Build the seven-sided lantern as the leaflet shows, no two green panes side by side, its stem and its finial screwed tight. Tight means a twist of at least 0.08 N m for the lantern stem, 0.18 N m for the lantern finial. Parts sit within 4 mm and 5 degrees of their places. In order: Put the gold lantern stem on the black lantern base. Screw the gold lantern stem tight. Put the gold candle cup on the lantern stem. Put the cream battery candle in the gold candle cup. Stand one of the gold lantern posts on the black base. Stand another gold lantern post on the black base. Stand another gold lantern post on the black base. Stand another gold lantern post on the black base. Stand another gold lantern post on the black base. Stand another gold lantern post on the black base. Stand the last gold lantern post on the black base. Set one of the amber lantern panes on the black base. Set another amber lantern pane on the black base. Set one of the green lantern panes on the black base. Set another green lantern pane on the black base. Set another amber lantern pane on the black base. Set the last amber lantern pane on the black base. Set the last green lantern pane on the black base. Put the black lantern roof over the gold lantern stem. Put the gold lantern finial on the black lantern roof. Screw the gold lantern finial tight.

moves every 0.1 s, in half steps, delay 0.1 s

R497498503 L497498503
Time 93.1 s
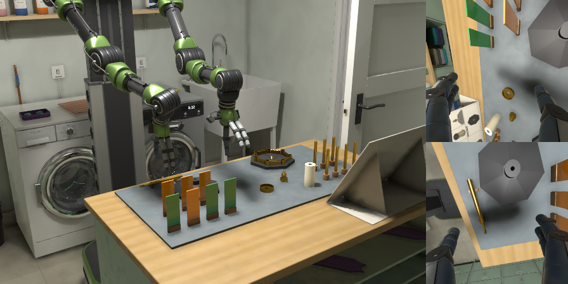C519 R452645632500600500543500410126t500425646i512574647m488574647e400563674 L517634624520588457463548579126t500575645i512426647m488426647e475571713

R498492486497502497500
R502480460490506495500
R503462425482512489500
R502444396476518485500 L498498501
R495426380472520480500
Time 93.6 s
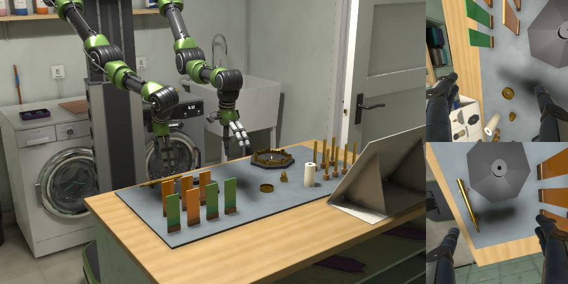C519 R453639620506599490536489407126t500425646i512574647m488574647e399561671 L517634624520588457462548579126t500575645i512426647m488426647e475571713

R487412376470520478500
R480402378468518479500
R472396381468518479500
R467390385466516479500
R462384388468516479500
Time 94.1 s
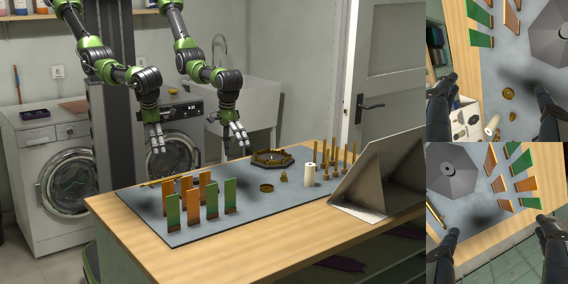C519 R450622596517594470522467408126t500425646i512574647m488574647e392562666 L517634624520588457463548579126t500575645i512426647m488426647e475571713

R459380393468516479500
R456376397468516479500
R455374401469514481500
R455372405470514480500
R451372409470514480500
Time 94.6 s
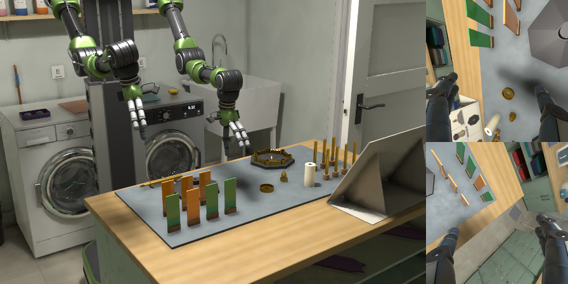C519 R442594572526581447505444417126t500425646i512574647m488574647e386561661 L517634624520588457463548579126t500575645i512426647m488426647e475571713

R448372410470514480500
R446370412469512483500
R447368414469512483500
R453378425472512484500
R459394440476510485500
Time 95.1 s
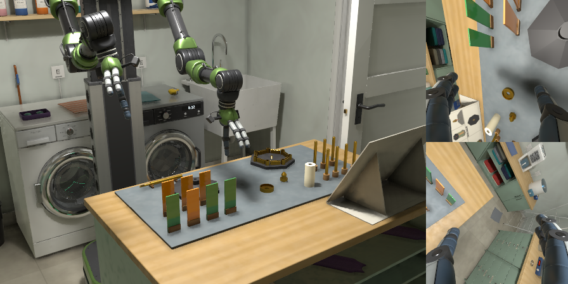C519 R432568554530564430490429430126t500425646i512574647m488574647e381556654 L517634624520588457463548579126t500575645i512426647m488426647e475571713

R471424463484508488500
R481456481
hold
R498494501
hold
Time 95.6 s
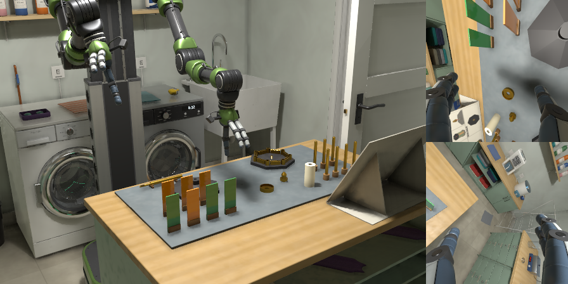C519 R429561550531559426485426435126t500425646i512574647m488574647e379554651 L517634624520588457463548579126t500575645i512426647m488426647e475571713

hold
hold
hold
R497498505
R498498507
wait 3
B499499502
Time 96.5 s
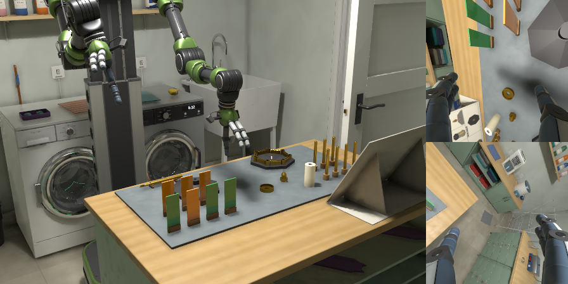C519 R429561550531559426485426435126t500425646i512574647m488574647e379554651 L517634624520588457463548579126t500575645i512426647m488426647e475571713

B494490513
R497496503 B487478529
B482468541
B482468541
B487478528
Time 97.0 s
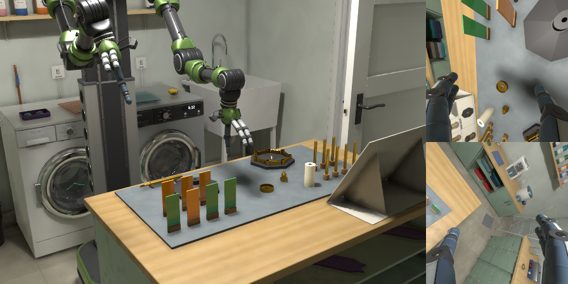C519 R438560556538559429492426434126t500425646i512574647m488574647e378554652 L518634639525588459455548575126t500575645i512426647m488426647e467571723

hold
hold
hold
hold
hold
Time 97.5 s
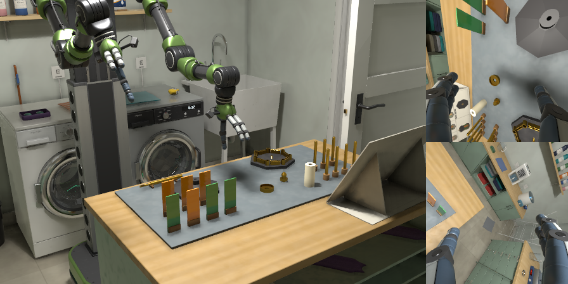C519 R441561557539560430493426433126t500425646i512574647m488574647e378553652 L519635641525588460453547574126t500575645i512426647m488426647e466570724

hold
hold
hold
hold
hold
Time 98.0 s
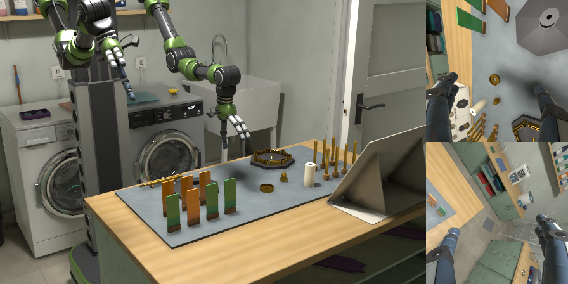C519 R438560558540559430493426433126t500425646i512574647m488574647e377554652 L517633642526588459453548574126t500575645i512426647m488426647e466571725

hold
hold
hold
L480502504501518496500t500492500i500508500m500508500
L464510505504538492500t500488500i500512500m500512500
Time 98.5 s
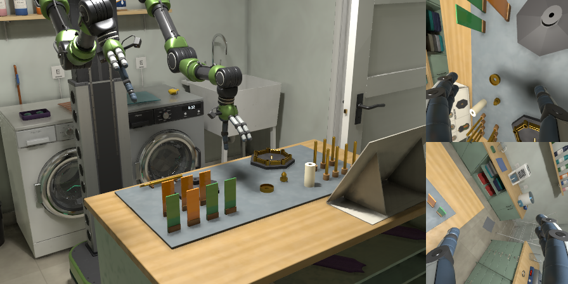C519 R440560557540559430493426433126t500425646i512574647m488574647e378554652 L518634641525588459455548575126t500573646i512428647m488428647e465571725

L446520507506562487500t500489500i500511500m500511500
L433526507507578483500t500489500i500511500m500511500
L422530506508590480500t500489500i500511500m500511500
L418534508508596479500t500489500i500511500m500511500
L414532507510598478500t500489500i500511500m500511500
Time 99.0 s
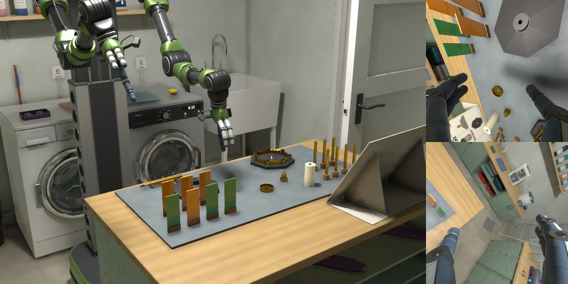C519 R440560557540559430493426433126t500425646i512574647m488574647e377554652 L506639642513588454498547588093t500556646i512446647m488446647e457578729

L412532507510598478500t500489500i500511500m500511500
L410532508510598478500t500489500i500511500m500511500
L411532510510598480500t500489500i500511500m500511500
L413530509512600479500t500489500i500512500m500512500
L415528509512600477500t500488500i500512500m500512500
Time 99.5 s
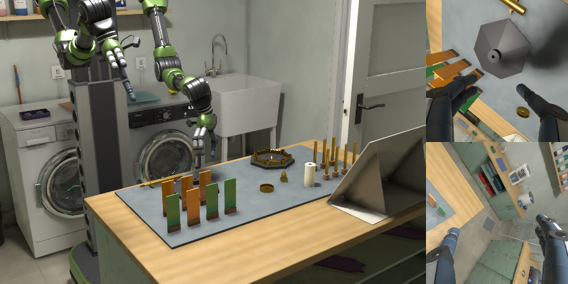C519 R439560557540559430493426433126t500425646i512574647m488574647e378554652 L488646643495590458562536570060t500539646i512462647m488462647e448584736

L415528509512598477500t500487500i500512500m500512500
L416528506510598478500t500496499i500503499m500503499
L414528507510598478500t500488497i500510498m500510498
L411528506510598478500t500496499i500503499m500503499
L414528507512598477500t500489497i500508498m500508498
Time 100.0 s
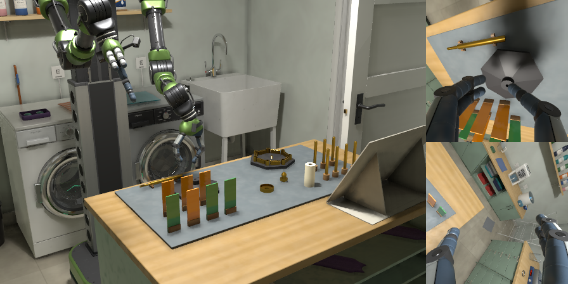C519 R439560557540559430493426433126t500425646i512574647m488574647e378554652 L470652644485595474597519513030t500523644i512476646m488476646e440587741

L416528506511598475500t500502501i500500501m500500501
L420528507511598475500t500497500i500503500m500503500
L422526506511598475500t500505502i500498501m500498501
L428526506511596475500
L435528506509592476500
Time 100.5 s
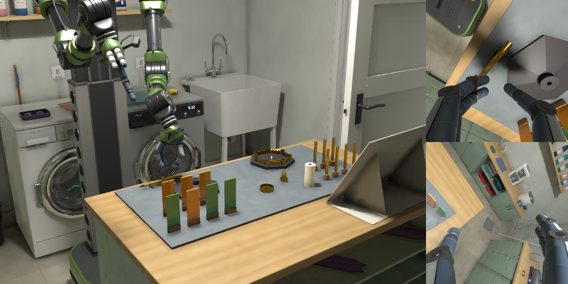C519 R439560557540559430493426433126t500425646i512574647m488574647e378554652 L453658645489599492585505448026t500522645i512478646m488478646e435589744

L451528505506576479500
L468528504505558484500
L485522505503534491500
hold
L499504503500506500500
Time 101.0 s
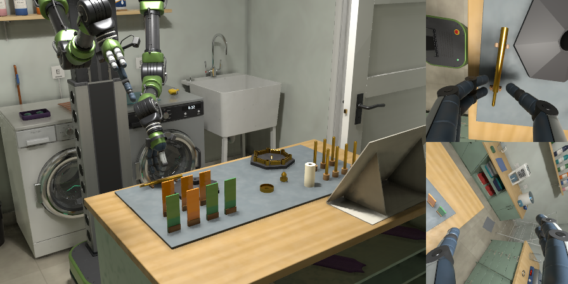C519 R439560557540559430493426433126t500425646i512574647m488574647e378554652 L446663645501600500554500416030t500524645i512477646m488477646e433590745

hold
hold
hold
L501516502
L501534502
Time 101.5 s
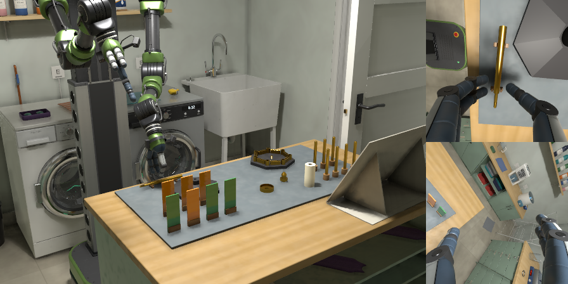C519 R439560557540559430493426433126t500425646i512574647m488574647e378554652 L446664645500600500553500415030t500524645i512477646m488477646e433590745

L498546501
L498544501
L498530501
hold
L499506503
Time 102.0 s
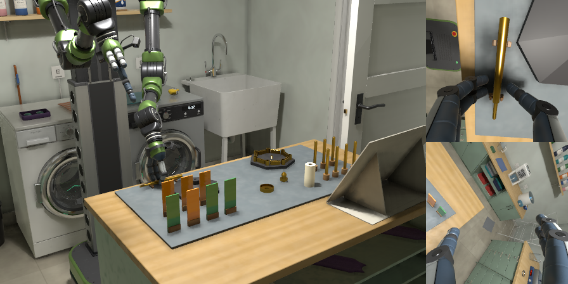C519 R439560557540559430493426433126t500425646i512574647m488574647e378554652 L445672645500600500553500415030t500524646i512477646m488477646e433589743

hold
hold
L501498502
hold
hold
L501496504
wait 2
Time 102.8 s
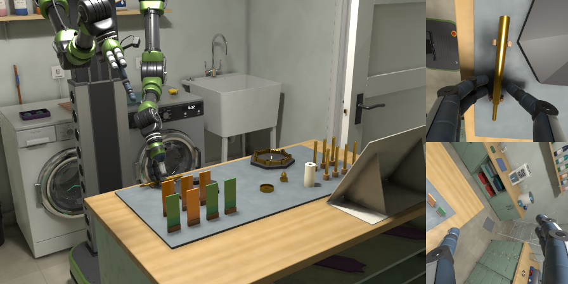C519 R439560557540559430493426433126t500425646i512574647m488574647e378554652 L445672645500600500553500415030t500524646i512477646m488477646e433589743

hold
Lt500496500i500503500m500503500
Lt500495500i500504500m500504500
Lt500495500
Lt500495500i500504500m500504500
Lt500495500i500504500m500504500
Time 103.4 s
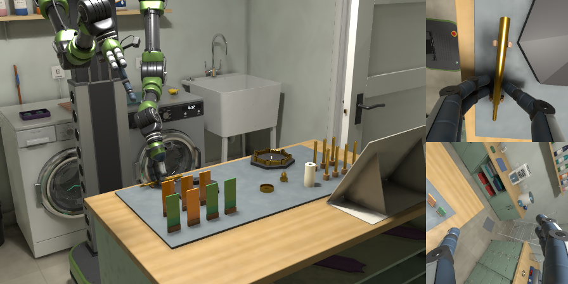C519 R439560557540559430493426433126t500425646i512574647m488574647e378554652 L446672645500600500553500415020t500518646i512481646m488481646e433589743

Lt500495500i500504500m500504500
Lt500495500i500504500m500504500
Lt500495500i500504500m500504500
Lt500500499i500504501m500504501
Lt500495498i500502499m500502499
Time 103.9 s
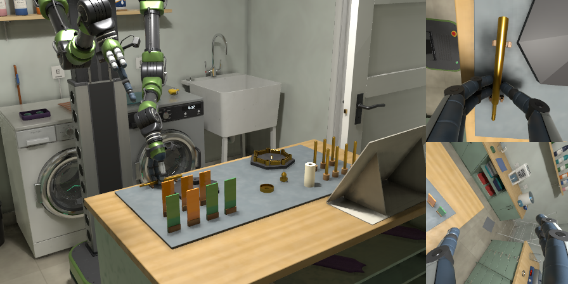C519 R439560557540559430493426433126t500425646i512574647m488574647e378554652 L446672645500600500553500415011t500514646i512486647m488486647e433589743

Lt500486494i500509496m500509496
Lt500477489i500515493m500515493
Lt500476487i500517492m500517492
Li500518492m500518492
Lt500478488
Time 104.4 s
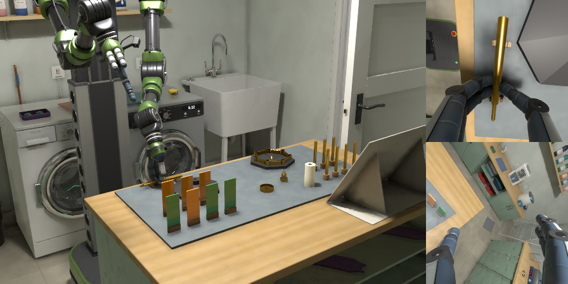C519 R439560557540559430493426433126t500425646i512574647m488574647e378554652 L446672645500600500553500415008t500511644i512487646m488487646e433589743

L499492504
L499484503
L497472503
L497462503
L497452503
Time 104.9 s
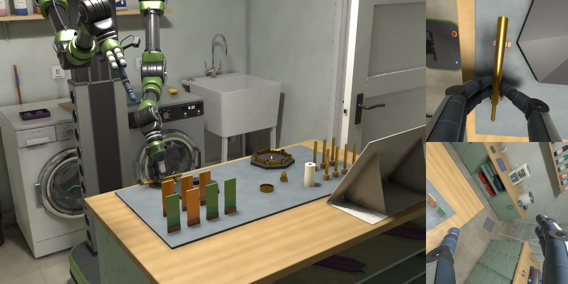C519 R439560557540559430493426433126t500425646i512574647m488574647e378554652 L445669645500600500553500415008t500511644i512486646m488486646e433589744

L499448503
L498460501
L499478503
hold
hold
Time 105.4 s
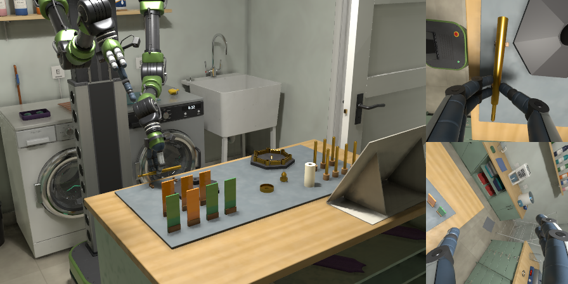C519 R439560557540559430493426433126t500425646i512574647m488574647e378554652 L445662645500600500553500415008t500511644i512486646m488486646e433590746

hold
L528492514489488497500
L555486528477474495500
L595480547464456493500
L622474559455444489500
L637468567448436489500t500479489
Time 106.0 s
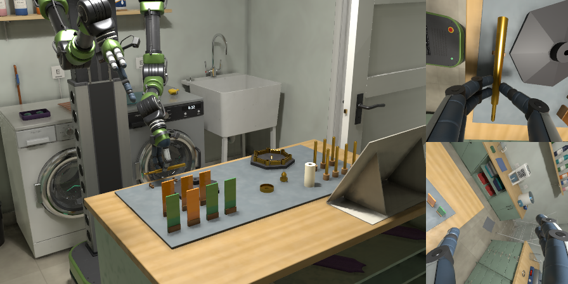C519 R439560557540559430493426433126t500425646i512574647m488574647e378554652 L457660650505599484569485429008t500511644i512486646m488486646e434593757

L642462570444434489500
L642460570442434489500
L644460567441436487500
L644462567441436487500
L644460567441438487500
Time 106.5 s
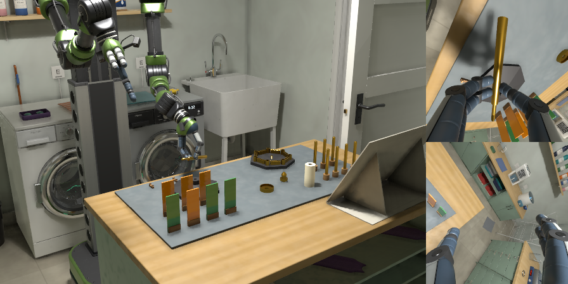C519 R439560557540559430493426433126t500425646i512574647m488574647e378554652 L484653662524587457588462472008t500511644i512486646m488487646e433596775

L644464569442438489500
L643464571441440487500
L642468576439440488500
L640468576437440487500
L638468575434442486500
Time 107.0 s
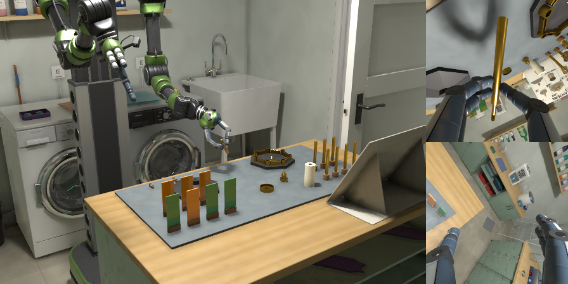C519 R439560557540559430493426433126t500425646i512574647m488574647e378554652 L514645676551562441585456527008t500511644i512486646m488487646e432596779

L636468576434442484500
L636470576431442482500t500479490i500519491m500519491
L636474576429442481500
L633480573426442480500
L623488567426444480500
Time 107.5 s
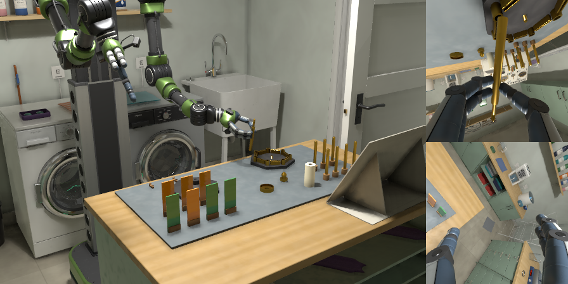C519 R439560557540559430493426433126t500425646i512574647m488574647e378554652 L545639693582523448557476579008t500511645i512487646m488487646e439595770

L595496553438452482500
L563508538451464486500
L532522521470478491500
L512532511
L504526505
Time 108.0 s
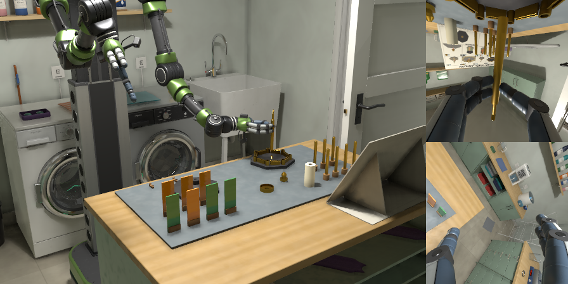C519 R440560557540559430493426433126t500425646i512574647m488574647e378554652 L558640701593500464536500593008t500511645i512487646m488487646e452591757

L499514503
hold
hold
hold
hold
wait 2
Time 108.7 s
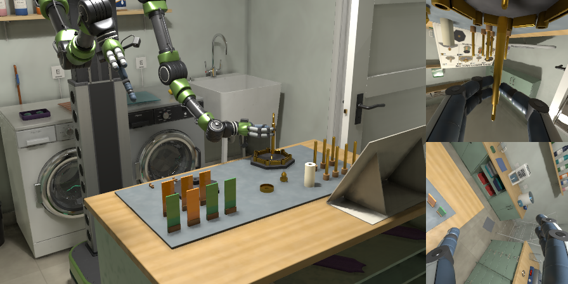C519 R440560557540559430493426433126t500425646i512574647m488574647e378554652 L558643701594500465535500594008t500511645i512487646m488487646e453590755

L496498501
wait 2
L495504504502500499500
L491508505
L493508504504500499500
hold
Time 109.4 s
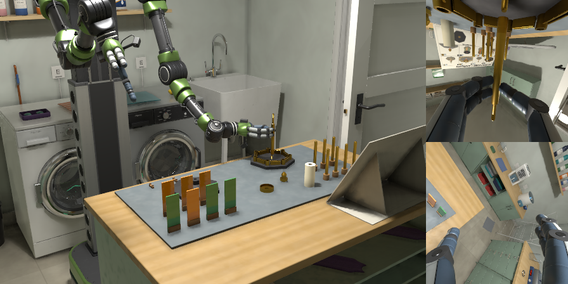C519 R440560557540559430493426433126t500425646i512574647m488574647e378554652 L558644702594500465535500594008t500511645i512487646m488487646e453590755

hold
Lt500480491
hold
hold
L496502501
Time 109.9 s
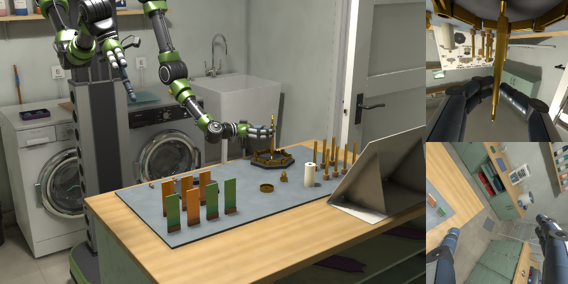C519 R440560557540559430493426433126t500425646i512574647m488574647e378554652 L557645702594500465535499594008t500512645i512487646m488487646e454590754

L496506499
L497510499
L498512501
L499516503
L499520504
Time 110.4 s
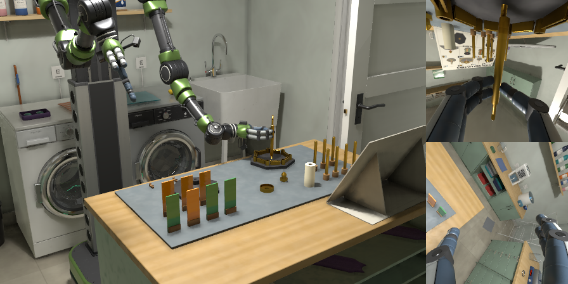C519 R439560557540559430493426433126t500425646i512574647m488574647e378554652 L557645701594499465535499594008t500512645i512488645m488487646e456588752

L499520504501500504500
Lt500476487i500516493m500516493
L498518507
hold
hold
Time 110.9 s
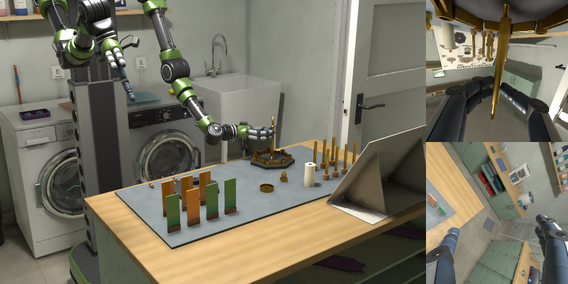C519 R439560557540559430493426433126t500425646i512574647m488574647e378553651 L558646701594499466534499594007t500512645i512488645m488487646e457588750

hold
L496504508
L496490508
L496488508
hold
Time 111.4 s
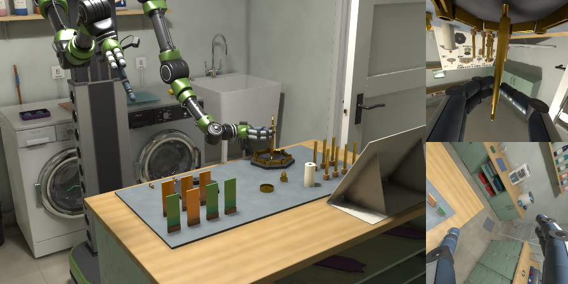C519 R439561557540559430493426433126t500425646i512574647m488574647e378554651 L557645701594501465535499594007t500512645i512487646m488487646e454590754

L499490503
hold
hold
hold
hold
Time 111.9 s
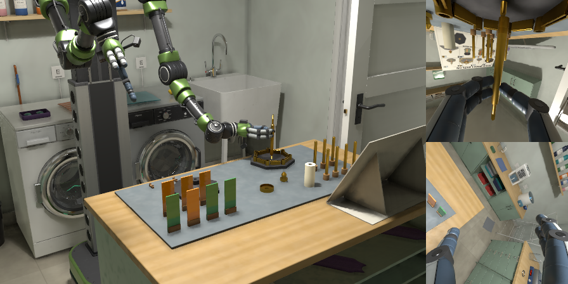C519 R439560557540559430493426433126t500425646i512574647m488574647e378554652 L557644701594501465535499594007t500512645i512487646m488487646e453590755

L501500502497500499500
L499500503495500497500
L499500503
L497500503496500499500
hold
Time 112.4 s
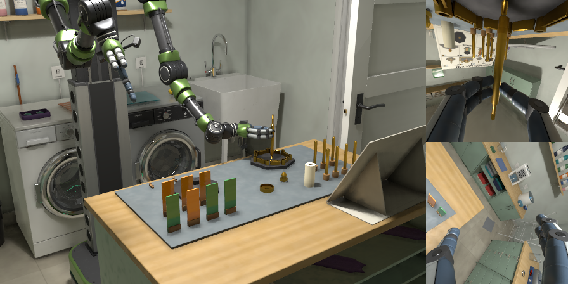C519 R440560557540559430493426433126t500425646i512574647m488574647e378554652 L558645701594499465535500594007t500512645i512487646m488487646e454590754

hold
hold
L498502501
L498506501
L499510503
L499512503
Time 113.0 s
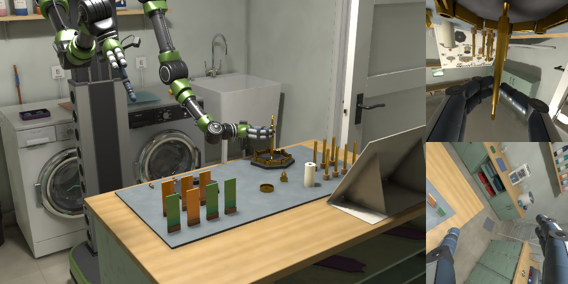C519 R440560557540559430493426433126t500425646i512574647m488574647e378554652 L557646701594499465535501594007t500512645i512487646m488487646e455589753

L499512503
L497512503
hold
hold
hold
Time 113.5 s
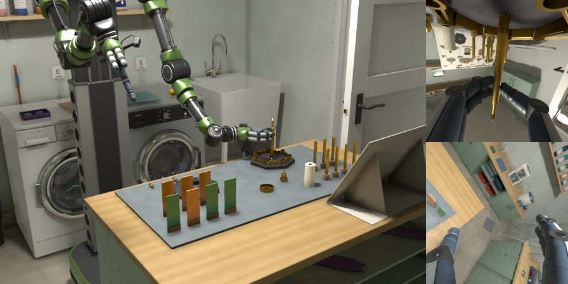C519 R440560557540559430493426433126t500425646i512574647m488574647e378554652 L557648701594498465535501594007t500512645i512487646m488487646e457588750

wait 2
Lt500488495i500509497m500509497
Lt500500501i500501500m500501500
L497502503t500501500i500499500m500499500
Lt500502500i500497500m500497500
Lt500503499i500496500m500496500
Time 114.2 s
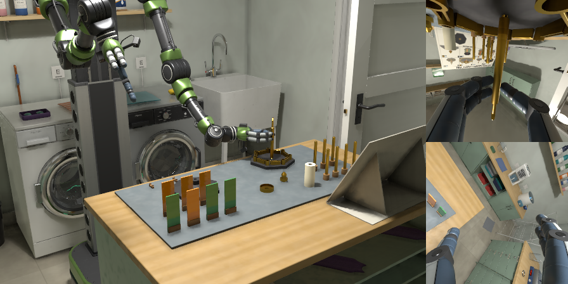C519 R439560557540559430493426433126t500425646i512574647m488574647e378554652 L557648702594499465535501594013t500515646i512485646m488484646e458587750

Lt500509499i500492500m500492500
Lt500509500m500494500
L497496503
Lm500498500
hold
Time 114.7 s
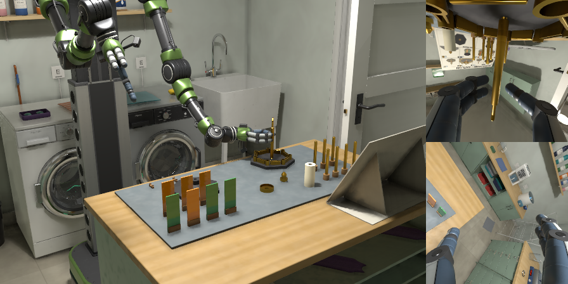C519 R440560557540559430493426433126t500425646i512574647m488574647e378554652 L557648702594499465535501594029t500523645i512478646m488478646e458588750

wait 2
L497496503
L495496504
L478498509
L454498519
L439494526492494501500
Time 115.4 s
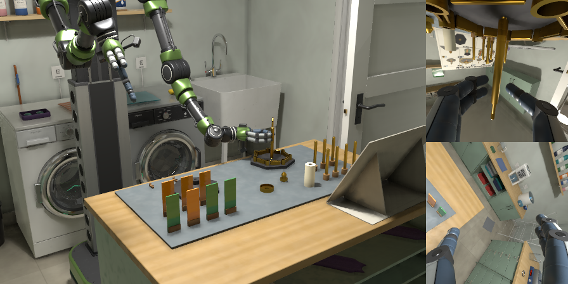C519 R440560557540559430493426433126t500425646i512574647m488574647e378554652 L555649702594499466534501594029t500524645i512477646m488477646e454589753

L439488526477486501500
L454478519456472500500
L470466512437460499500
L483456506422450500500
L490446503415444498500
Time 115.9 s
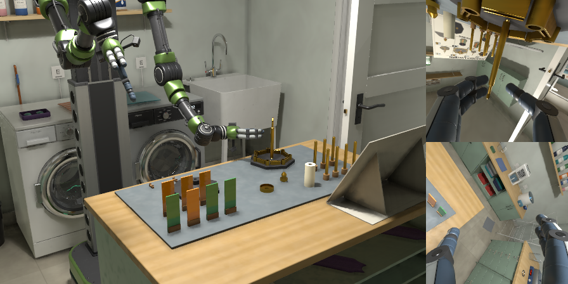C519 R439560557540559430493426433126t500425646i512574647m488574647e378554652 L546645706598492482519525595029t500524645i512477646m488477646e448591755

L494440502413440499500
L496438501415438498500
L499438498415438498500
L503438497415436498500
L506442494417436497500
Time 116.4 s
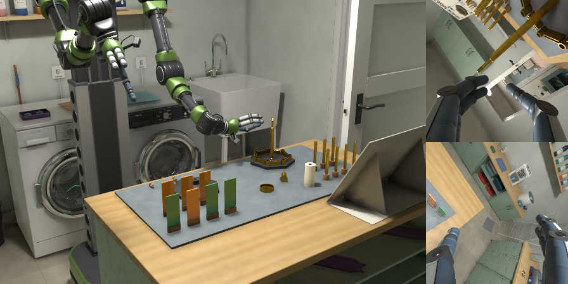C519 R439560557540559430493426433126t500425646i512574647m488574647e378554652 L545632708594495534483579559029t500524645i512477646m488477646e452588746

L510446491418434499500
L513452487420434499500
L516456484420432501500
L518460484420430501500
L520464483421430502500
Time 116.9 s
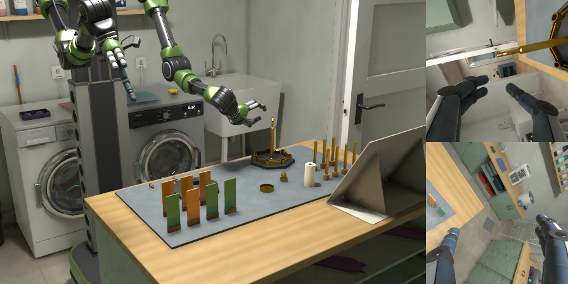C519 R440560557540559430493426433126t500425646i512574647m488574647e378554652 L548623705569524568471596495029t500524645i512477646m488477646e462581737

L522466482423430502500
L525470481423428504500
L528474483423428504500
L530476484424428506500
L530482488425428508500
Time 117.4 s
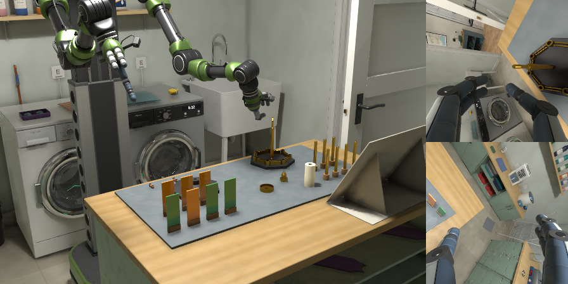C519 R440560557540559430493426433126t500425646i512574647m488574647e377554652 L551619702535560571486579440029t500524645i512477646m488477646e475574736

L533488491425426508500
L533498498425426509500
L531510505425426509500
L524526509434434511500
L516542512446446509500
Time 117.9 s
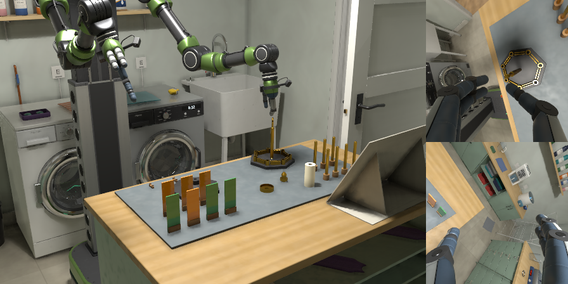C519 R440560557540559430493426433126t500425646i512574647m488574647e377554652 L558620700498594535527534410029t500524645i512477646m488477646e482573745

L509560508465462507500
L504576505
L501584502492492501500
L501586502
L499578503
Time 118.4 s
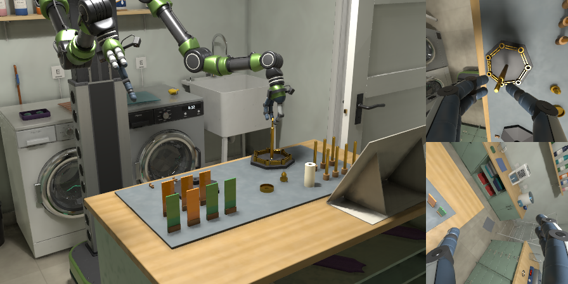C519 R440560557540559430493426433126t500425646i512574647m488574647e378554652 L559634700490598519541521411029t500524645i512477646m488477646e482576749

L499570503
L497552503
hold
L496510501
hold
